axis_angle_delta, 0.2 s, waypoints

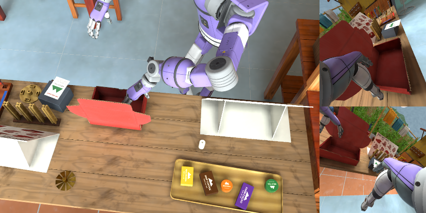R 430 -294 1005, 9 3 -100, 94 33 9, 96, tips 15 -12 123, 21 104 125, 4 106 125, -12 106 121. L 512 88 924, 0 4 -100, -97 26 1, 91, tips 15 4 125, 21 -100 126, 4 -103 126, -12 -103 122. Base. Camera 855 716 2142, -29 -39 -88, -78 62 -2

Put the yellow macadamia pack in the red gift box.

right position: 0.0 0.0 0.2; rotation: -0.12 -0.99 -0.04 0.2; thumb: 0.0 0.0 0.0; index: 0.0 0.2 0.0; middle: 0.0 0.0 0.0; ring: 0.0 0.0 0.0
left position: -1.7 2.0 -0.3; rotation: 0.03 -0.15 0.99 15.6; gripper: 9.6; thumb: 0.0 0.4 -0.1; index: 0.0 -0.2 -0.1; middle: 0.0 0.0 0.0; ring: 0.0 0.0 0.0
base: 0.0 0.0 0.0
